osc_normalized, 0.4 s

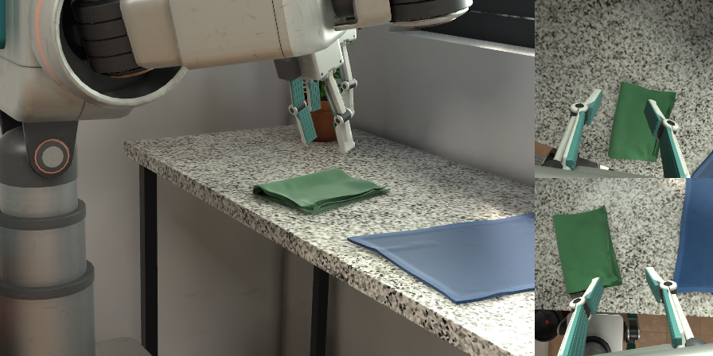R 438 -186 136, 37 8 -93, 21 -98 0, 70. L 584 14 141, 15 2 -99, 22 -97 1, 70. Camera -355 -1319 443, 50 82 -26, 86 -51 3

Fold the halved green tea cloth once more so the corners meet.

[0.000, 0.001, 0.000, 0.000, 0.000, 0.000, 0.03, 0.000, 0.001, 0.000, 0.000, 0.000, 0.000, 0.02]
